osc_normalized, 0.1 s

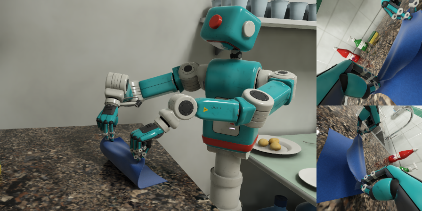R 396 -241 71, 0 0 -100, 96 28 0, 0, tips 11 26 82, 16 34 83, 4 32 82, -7 28 37, -14 27 34. L 474 -110 72, 15 -14 -98, -70 68 -21, 0, tips 11 -19 82, 15 -27 81, 3 -25 81, -7 -28 37, -15 -27 34. Camera 1068 246 360, -87 -44 -23, -46 89 5

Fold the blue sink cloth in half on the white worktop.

[-0.039, 0.021, -0.010, 0.000, 0.000, -0.007, 1.00, 0.000, 0.000, 0.000, 0.000, 0.000, 0.000, 0.000, 0.000, 0.000, 0.000, 0.000, 0.000, 0.000, 0.000, 0.000, -0.028, 0.022, -0.008, 0.057, 0.060, 0.000, 1.00, 0.000, 0.000, 0.000, 0.000, 0.000, 0.000, 0.000, 0.000, 0.000, 0.000, 0.000, 0.000, 0.000, 0.000, 0.000]
